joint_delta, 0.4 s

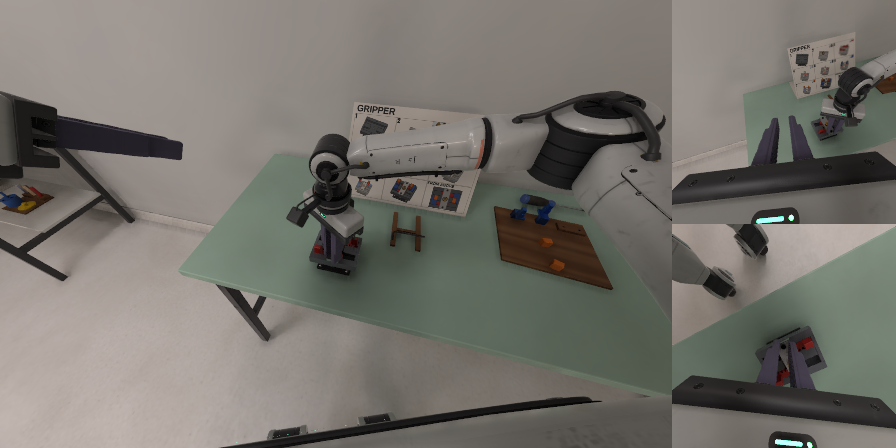R joints 95 17 -104 90 -86 77 -52, 460 -37 81, 1 1 -100, 82 57 1, 16. L joints 77 73 -41 134 -94 71 32, 455 191 376, 69 -43 -58, -53 -85 0, 19. Torso joints 342. Base. Head -7 48. Camera 149 -9 530, 67 -8 -74, -11 -99 0

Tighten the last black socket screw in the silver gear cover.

R494498509495498511024500 L501499500499501501500500 B500500500 E500500
